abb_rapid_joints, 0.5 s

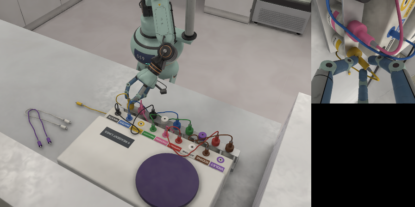R joints -38 34 95 -71 48 117, 576 246 130, 65 -33 -68, 60 -33 73, 23, tips 0 -20 147, 17 10 147, -17 10 147. Torso joints 298. Base. Camera 1342 798 1027, -62 -35 -70, -50 87 1
MoveAbsJ [-37.8,34.0,94.7,-70.8,48.0,116.5], vmax, fine, tool0;
g_MoveTo 23.3;
Set_thumb [0.0,-19.7,146.9];
Set_index [17.3,9.6,146.7];
Set_middle [-17.0,9.6,147.0];
Set_torso [298.2];
Set_base [0.0,0.0,0.0];

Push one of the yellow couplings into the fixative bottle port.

MoveAbsJ [-35.7,33.0,90.6,-58.9,47.4,102.9], vmax, fine, tool0;
g_MoveTo 23.8;
Set_thumb [0.0,-20.3,147.0];
Set_index [17.1,9.5,146.6];
Set_middle [-16.7,9.8,146.9];
Set_base [0.0,0.1,0.0];
